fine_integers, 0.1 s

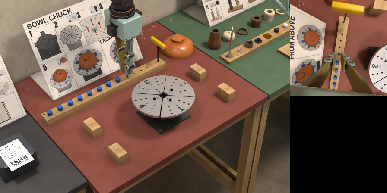R 805 378 77, 0 0 -100, -99 -17 0, 21. Camera -531 977 1192, 67 -34 -65, -47 -88 -3
80505,37752,7680,24049,-20204,48,2065

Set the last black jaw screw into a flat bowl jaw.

80382,37411,6722,24041,-20201,44,2063
